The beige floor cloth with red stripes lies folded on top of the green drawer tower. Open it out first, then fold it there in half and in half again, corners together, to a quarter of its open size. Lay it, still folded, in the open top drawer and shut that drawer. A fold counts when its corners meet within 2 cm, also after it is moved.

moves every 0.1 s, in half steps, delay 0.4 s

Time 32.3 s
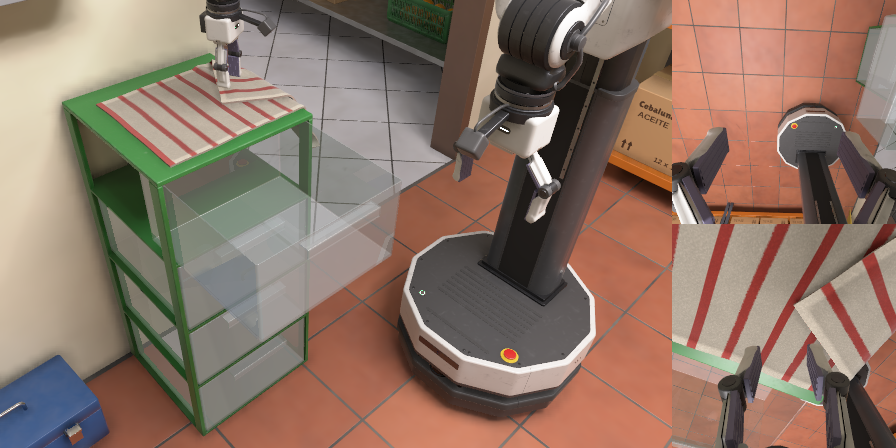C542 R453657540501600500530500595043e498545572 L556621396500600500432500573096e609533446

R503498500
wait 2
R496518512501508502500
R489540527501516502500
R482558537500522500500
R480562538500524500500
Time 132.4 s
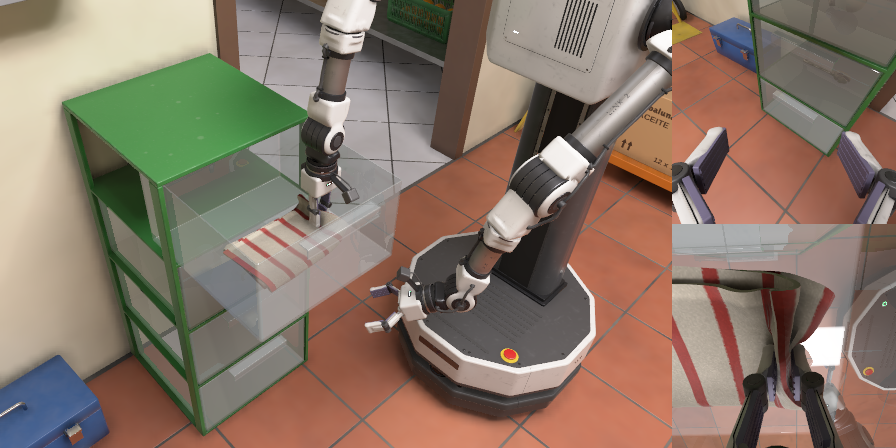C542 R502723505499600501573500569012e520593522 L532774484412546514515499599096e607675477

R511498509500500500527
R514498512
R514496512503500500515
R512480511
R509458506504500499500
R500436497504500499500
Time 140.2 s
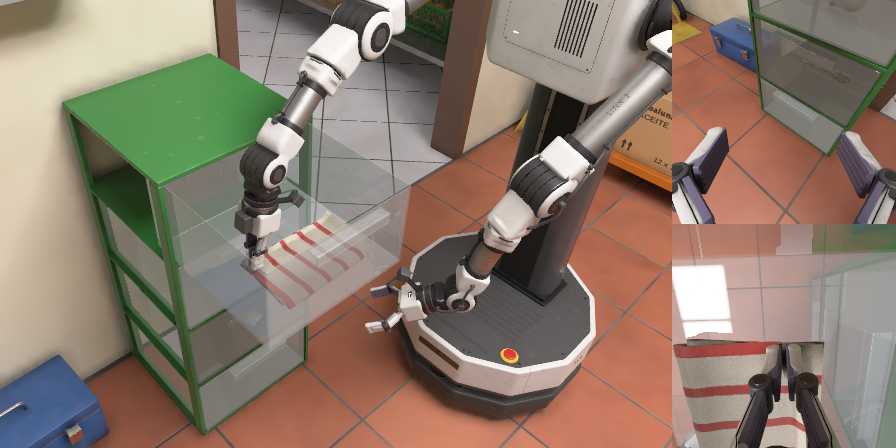C542 R470721468489599489431500572005e519621522 L532775484412545514515499599096e607676477

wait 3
R502502513503502500500
R502508523502502499510
R498508526502500499507
R497506524502500499522
R494502519
R491498518500500500531
R491480516498500497500
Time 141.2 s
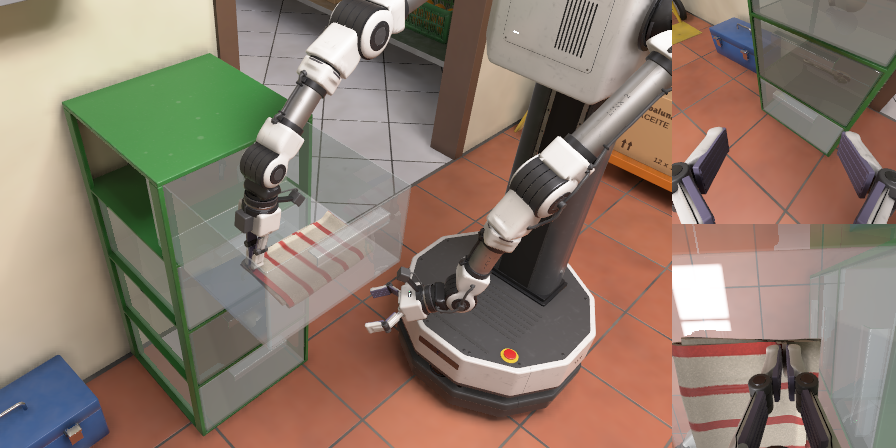C542 R470722471489599490431500573014e518620523 L532775484412545514515499599096e607676477

R493464515494500492507
R498464511482500478500
R502474510473500465500
R502486506476500473500
R502494503
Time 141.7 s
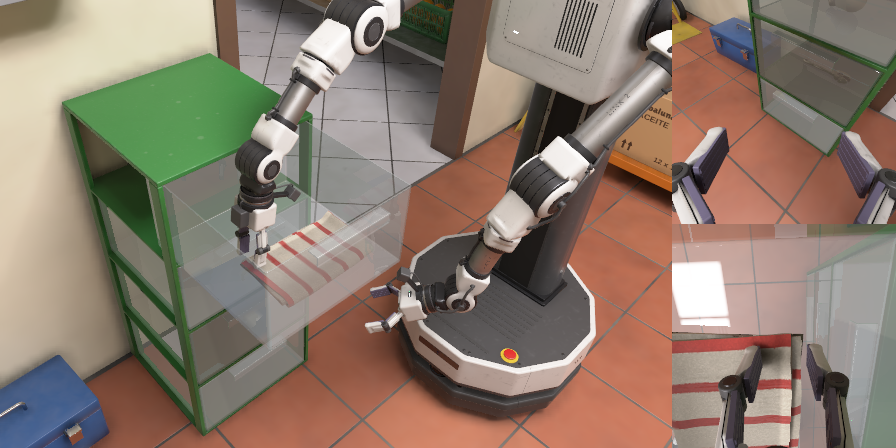C542 R467721475491599490431502573046e515616525 L532775484412546514515499599096e607676477

hold
hold
hold
R503520500500498500500
R503544500
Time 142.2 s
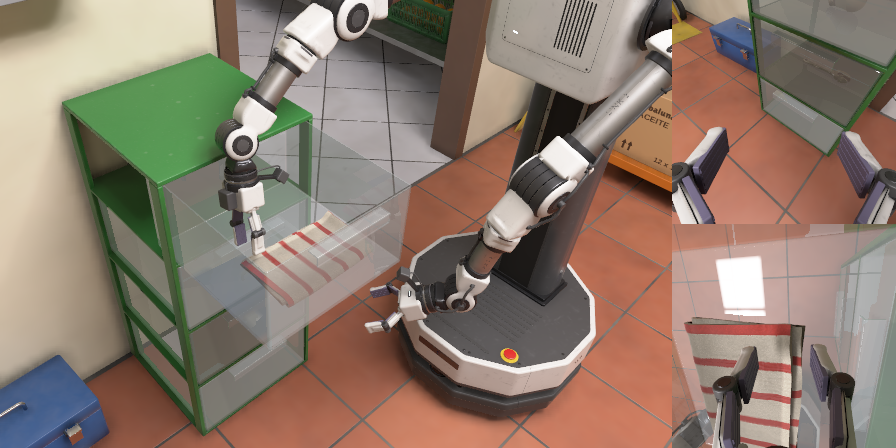C542 R466717477509597475434524571049e510615531 L532775484412546514515500599096e607676477

R504552502
R506542501500500500489
R508522497
R511506495500500500480
R510496493
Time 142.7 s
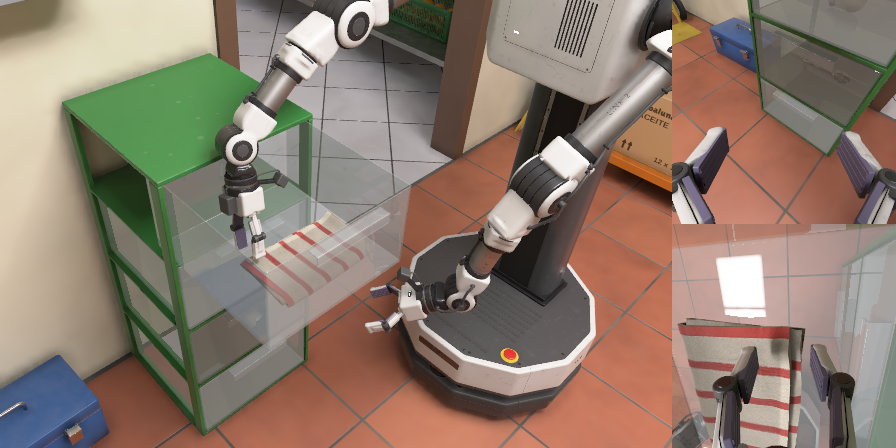C542 R467723477509597476433524570049e511625532 L532775484412546514515499599096e607676477

R513498494500500500490
R513496494500500500490
R513496494500500500490
R512496496500500500491
R507494500501500502494
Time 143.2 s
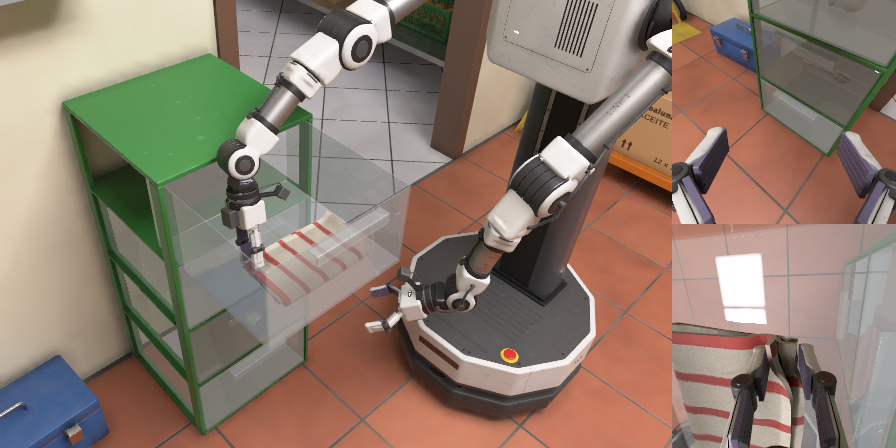C542 R468727475510597476433524570025e513631531 L532774484412545514515499599096e607676477

R506492501500500503494
R506490501498500501495
R505486504500500500495
R503482505500500500495
R504484502
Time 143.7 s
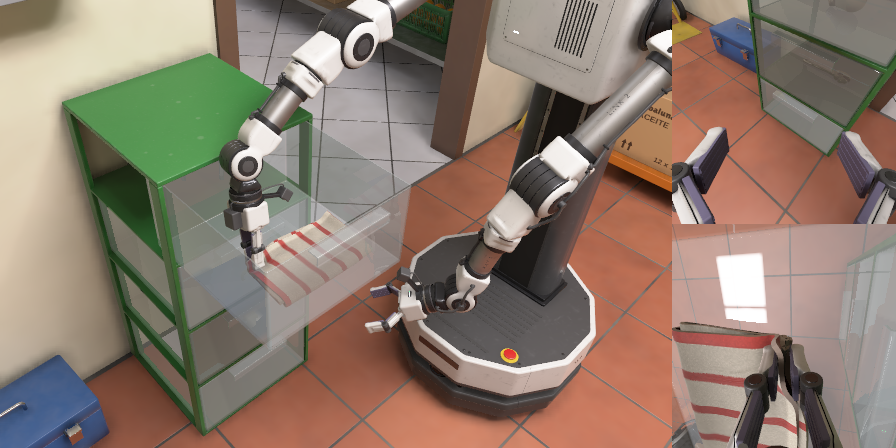C542 R469726474510597476433524570010e513629530 L532775484412546514515499599096e607676477

hold
hold
hold
R508482497
R511468492
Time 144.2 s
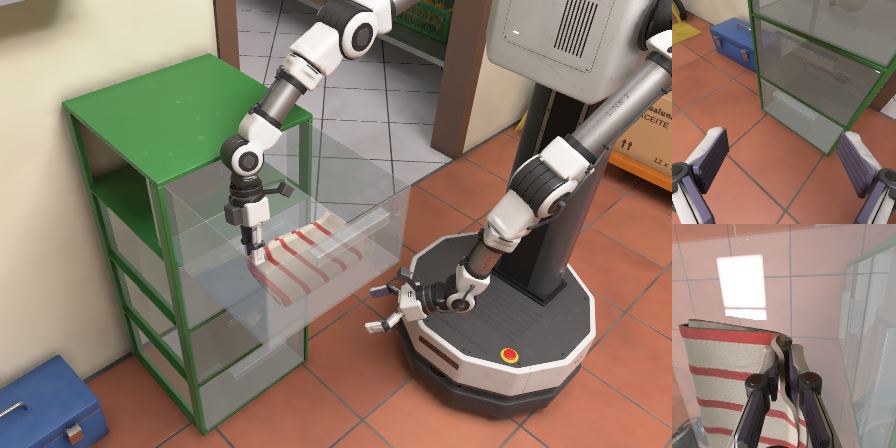C542 R469723474509596475433524570009e513624530 L532775484412546514515499599096e607676477

R516460489
R520462486
R515474490
hold
hold
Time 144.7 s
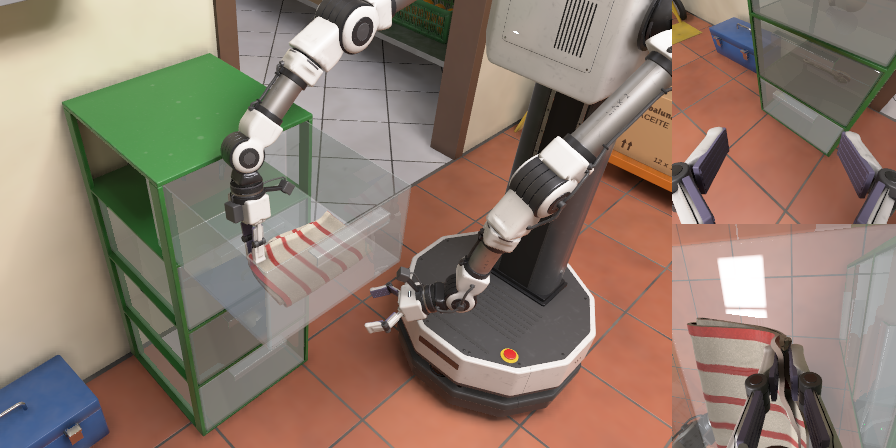C542 R470719472509596475433524570009e513618528 L532775484412546514515499599096e607676477

hold
hold
hold
hold
R496514508500502500500
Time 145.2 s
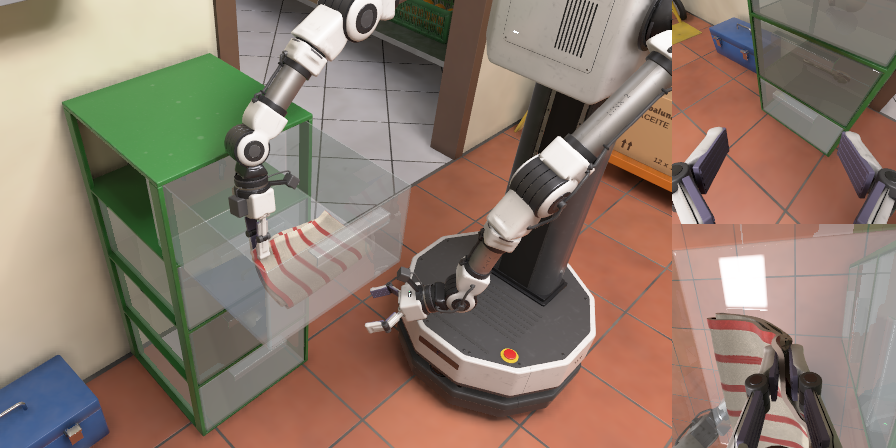C542 R472716471509597475433524570009e513614527 L532775484412546514515499599096e607676477

R490530514
R488542518
R487540516500500500515
R489528515
R490512514498500501530
R490502517
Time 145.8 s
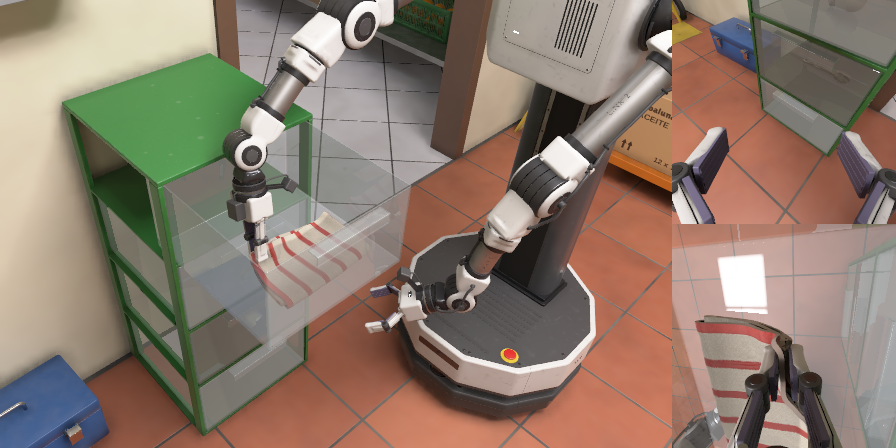C542 R470721473509597476433524570009e513621529 L532775484412546514515499599096e607676477

R488496518500500500514
R490480517
R495464513500500500497
R497454509
R500460507
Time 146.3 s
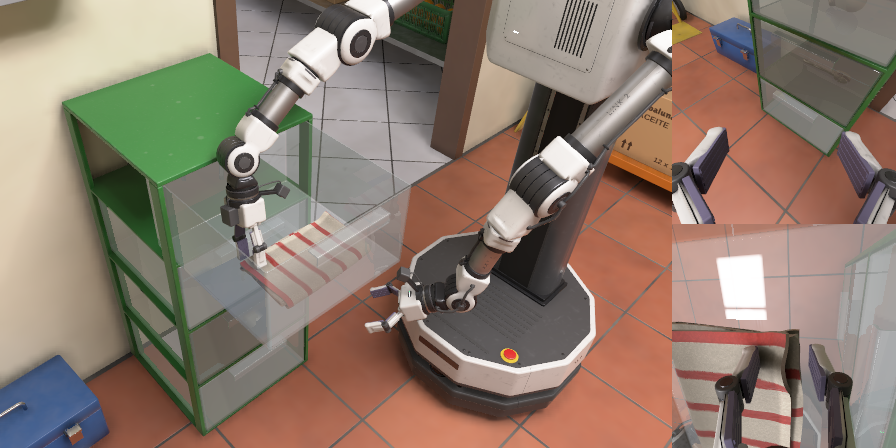C542 R467726476510596475433525570049e512628532 L532775484412546514515499599096e607676477

R501474504
hold
hold
hold
R504520495500502503488
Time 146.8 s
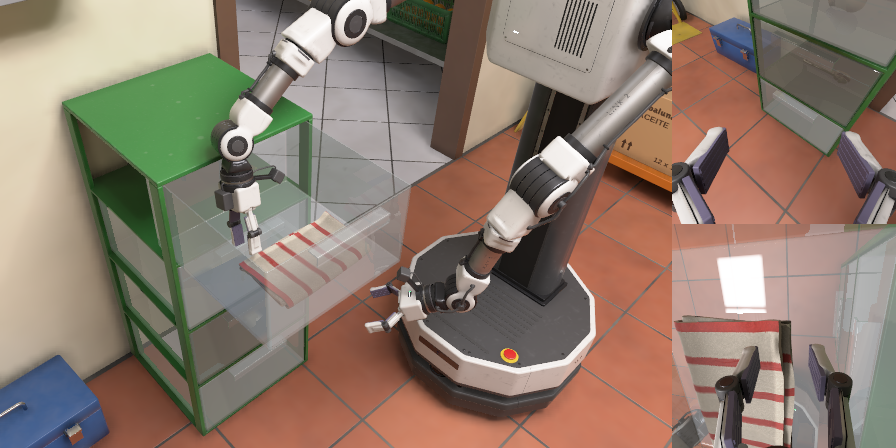C542 R465717478510596475433525570047e509618532 L532775484412545514515499599096e607676477

R503542491500502503486
R504550492500500503500
R504540495500500503489
R508520494
R511504495500500500489
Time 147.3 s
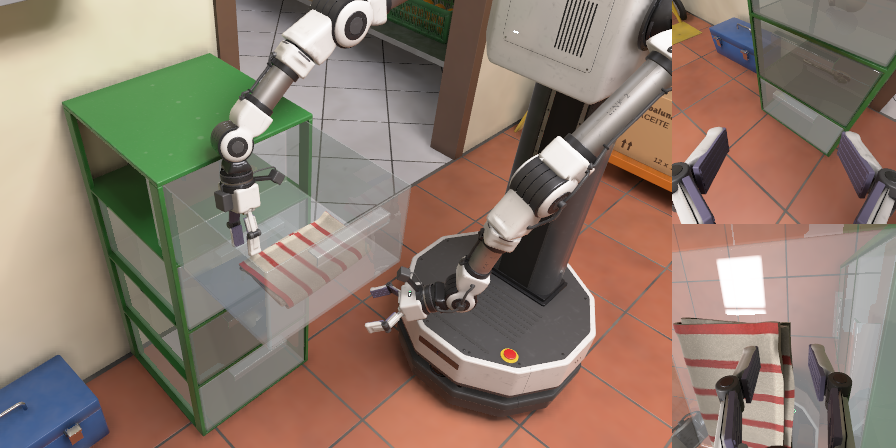C542 R465720478509596475434524571041e510620532 L532775484412546514515500599096e607676477

R514498495
R514500495500500500493
R510498498498500501494
R508498501
R505494504
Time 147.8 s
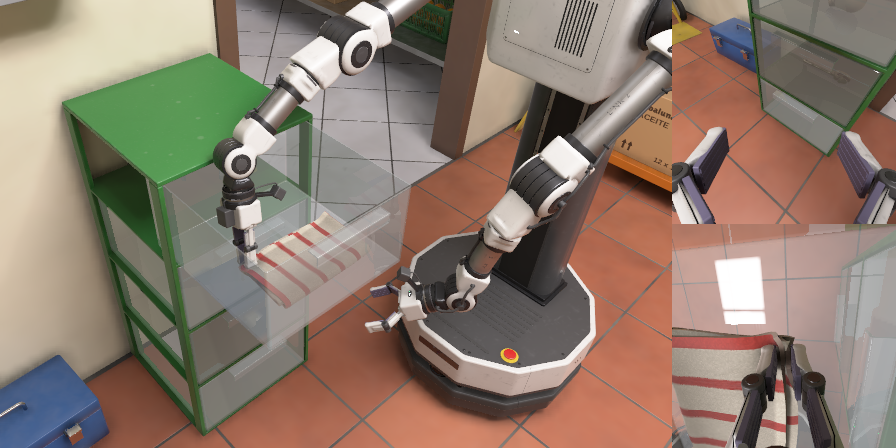C542 R465727475508597475433524571013e513635533 L532774484412545514515500599096e607676477

R507490503
R508480501
R510470498
R514464492
R516466489
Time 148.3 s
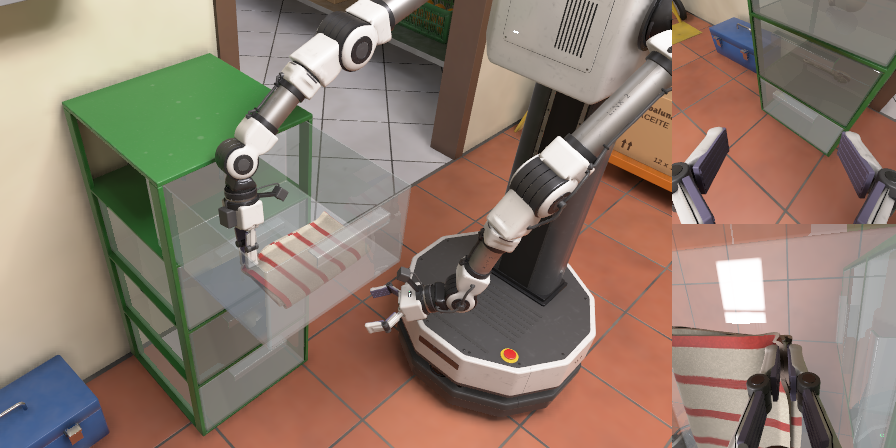C542 R466726475508596475433524571007e513631532 L532775484412546514515499599096e607676477

R513476491
hold
R504498502502500499500
R504498502
hold
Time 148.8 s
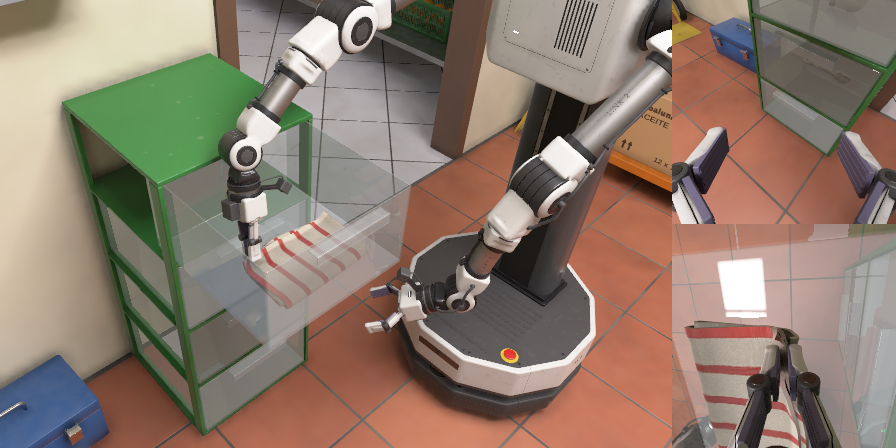C542 R468720473508596475433524571007e512621530 L532775484412545514515499599096e607676477

hold
hold
R507506500
R510514498
R510520498
R507518500
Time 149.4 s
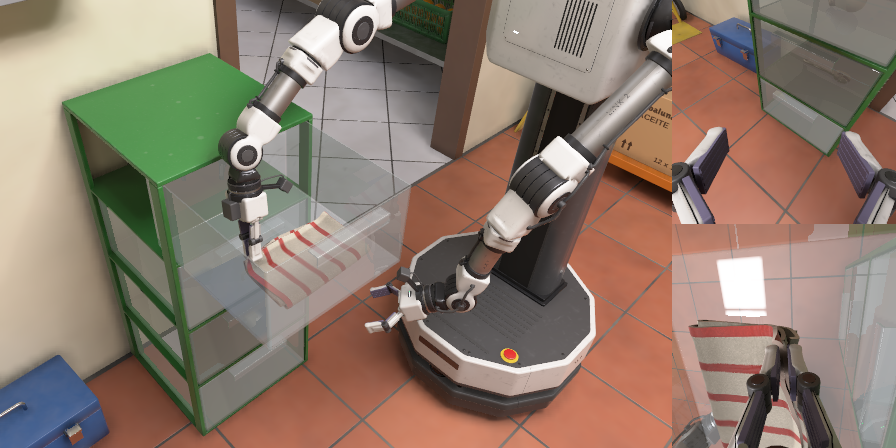C542 R469719472508597475433524571007e512621529 L532775484412546514515499599096e607676477

R506514501498500501500
R504508502
hold
hold
R504500502
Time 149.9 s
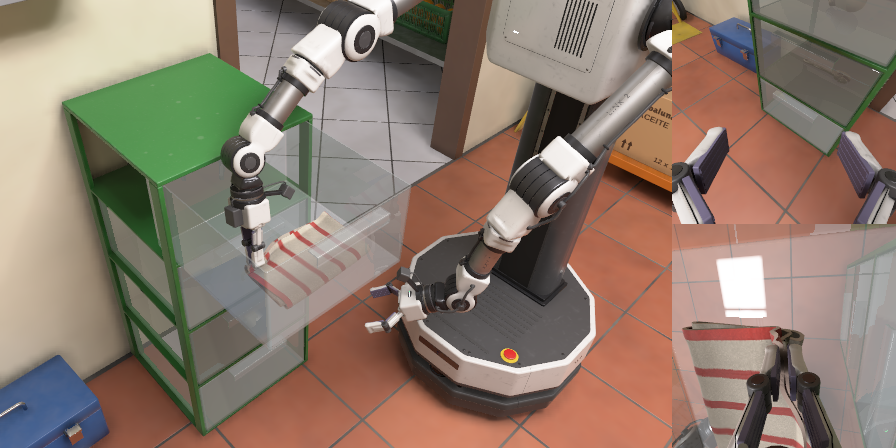C542 R470723472509597476433524571007e514626529 L532775484412546514515499599096e607676477

hold
hold
hold
R502496506500500500507
R499492508500500500517
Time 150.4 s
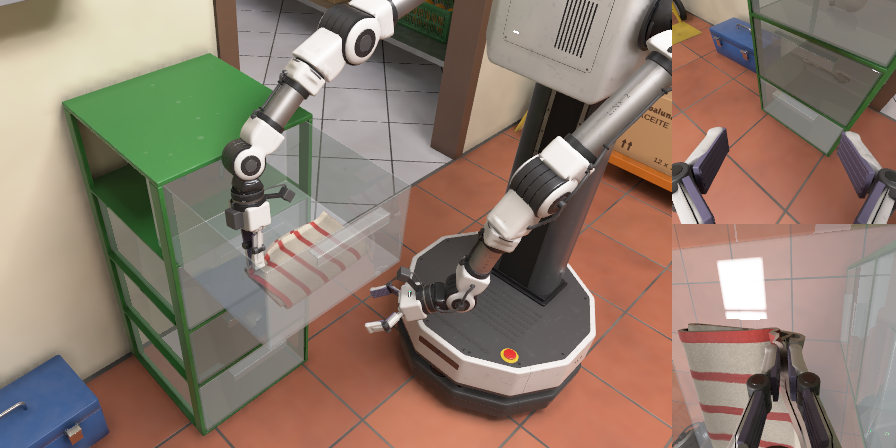C542 R470725472508596475433524571007e514627529 L532775484412546514515499599096e607676477

R497490509
R497490509500500500512
R495490511
R497490509500500500507
R499484508
R500476507
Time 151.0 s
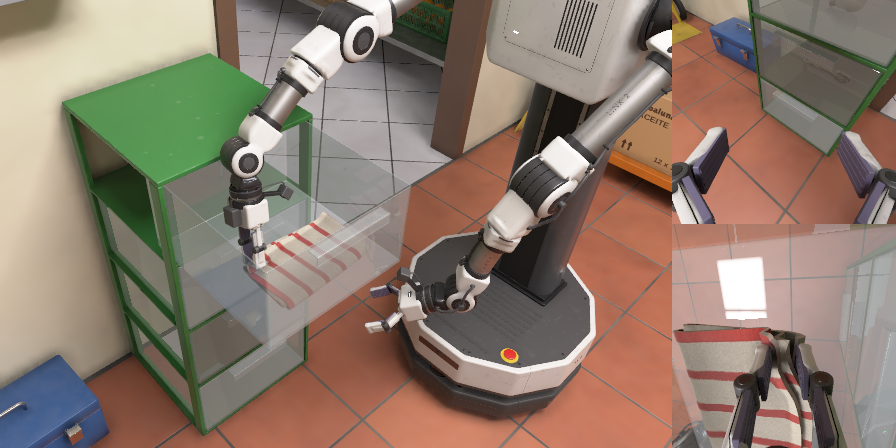C542 R469724473508596475433524571027e513626530 L532775484412546514515499599096e607676477

R502466503
R506464501
R506468498
R506474498
hold
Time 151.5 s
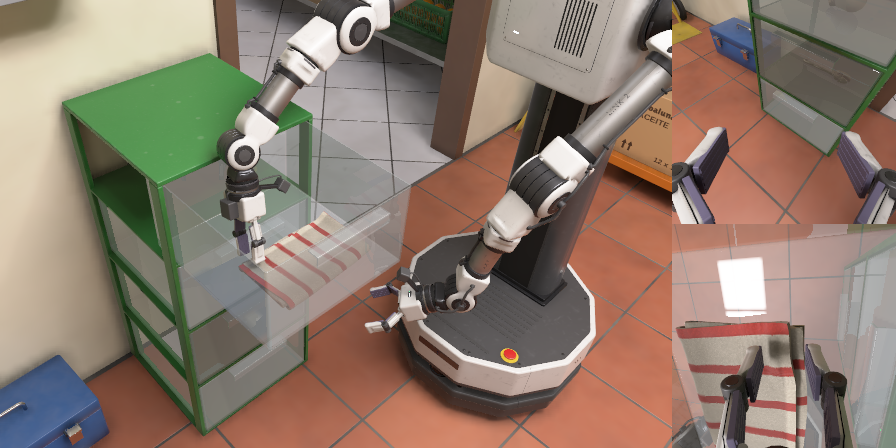C542 R467719475508596475433524571040e511620530 L532775484412546514515499599096e607676477

hold
R504498502
hold
hold
R511516505500498497516
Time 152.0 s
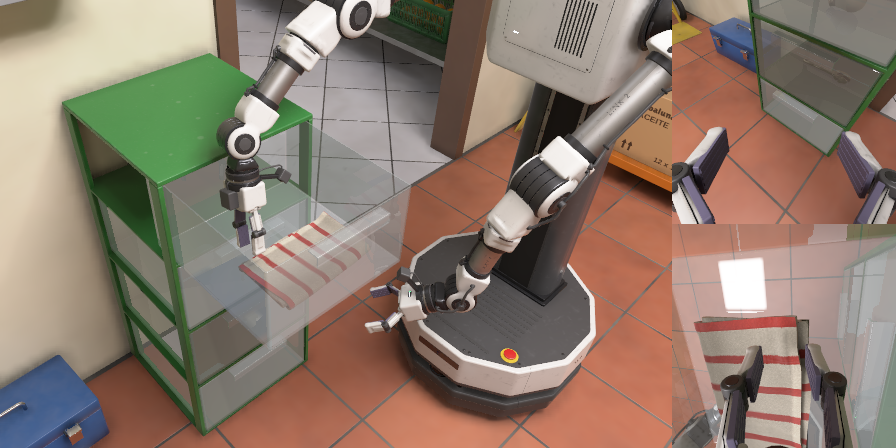C542 R468714474508596475433524571040e511614529 L532775484412545514515499599096e607676477

R516536506503498493528
R519546506501498492500
R516542506501498492509
R513536505
R509528503502500499493
R507516500500500500500
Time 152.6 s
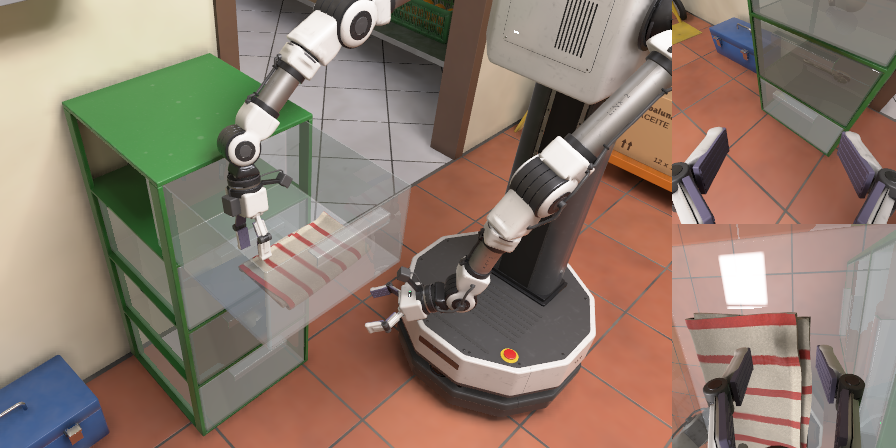C542 R470721475512596476434526570068e512622530 L532775484412546514515499599096e607676477

R508506497498500501490
R509500496
R511502495500500500490
R511498495500500500490
R514496495499500498493
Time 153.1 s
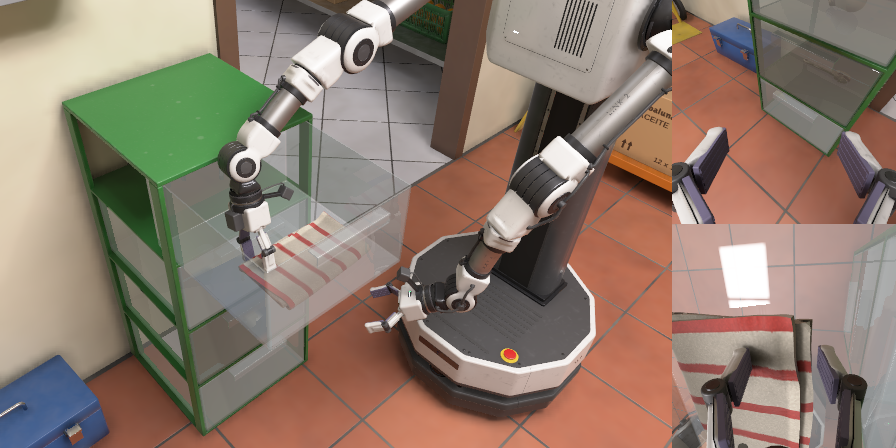C542 R471727475515596477434527570056e514632532 L532774484412545514515500599096e607676477

R514492495497500500500
R510488498498500501492
R509488496
R509490496500500500490
R511496495
